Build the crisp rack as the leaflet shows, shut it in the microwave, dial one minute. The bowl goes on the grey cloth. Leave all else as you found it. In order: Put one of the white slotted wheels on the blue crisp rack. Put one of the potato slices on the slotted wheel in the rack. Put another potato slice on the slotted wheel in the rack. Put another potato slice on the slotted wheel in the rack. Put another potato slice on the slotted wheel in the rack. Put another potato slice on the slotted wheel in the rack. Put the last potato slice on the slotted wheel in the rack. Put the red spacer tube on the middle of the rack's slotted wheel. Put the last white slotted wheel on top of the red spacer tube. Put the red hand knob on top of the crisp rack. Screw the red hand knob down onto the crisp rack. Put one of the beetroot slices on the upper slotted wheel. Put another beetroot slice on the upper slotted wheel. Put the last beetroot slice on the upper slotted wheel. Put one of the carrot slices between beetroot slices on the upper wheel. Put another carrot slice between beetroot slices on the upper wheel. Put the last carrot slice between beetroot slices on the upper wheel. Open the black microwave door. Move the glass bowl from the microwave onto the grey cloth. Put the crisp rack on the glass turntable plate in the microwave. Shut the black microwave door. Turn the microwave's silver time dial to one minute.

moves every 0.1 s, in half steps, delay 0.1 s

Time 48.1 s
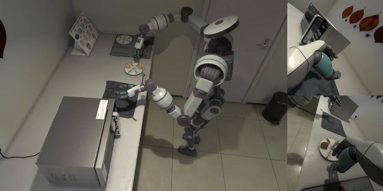C547 R494834703500600499440500420030t521533654i534583654m509583654e612761763 L456813554411526536538500593056t521480653i534404654m509404654e591885542

R493498576500540500500e534484514
R491496577502540499500e532482513
R492498579503540501500e529482512
R492498583501538502500e528482510
R489492587501538502500
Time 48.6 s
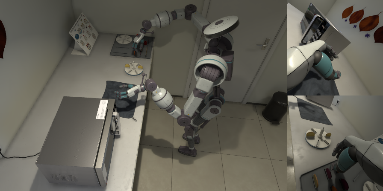C547 R492834724501600500416500446030t521533654i534583654m509583654e620756766 L456813554411526536538500593056t521480653i534404654m509404654e591885542

R490494589500540500500
R491496591502540499500
R490494589503540501500e517478502
R492496588503540501500e512476501
R491496586503540501500e506480499
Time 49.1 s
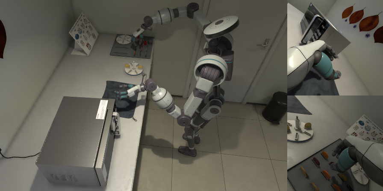C547 R489832747500600499402500479030t521533654i534583654m509583654e624752767 L456813554410526536538500593056t521480653i534404654m509404654e591885542

R492502583503540501500e504484498
R493508576503536501500e498488496
R495532564502528499500e492502497
R494550548500520500500e487512498
R496556527
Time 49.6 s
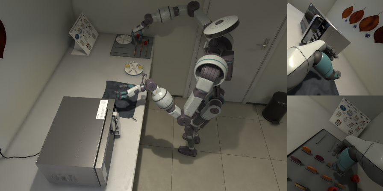C547 R487836766500600499400500510030t521533654i534583654m509583654e623752767 L456813554410526536538500593056t521480653i534404654m509404654e591885542

R496540509
R500520500503500501500
R502508499
hold
hold
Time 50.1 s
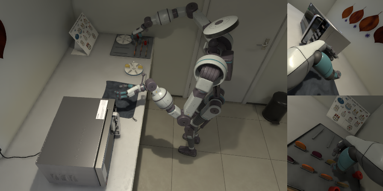C547 R487842768500600500401500512030t521533654i534583654m509583654e622754767 L456813554410526536538500593056t521480653i534404654m509404654e591885542

hold
hold
R500502500
hold
hold
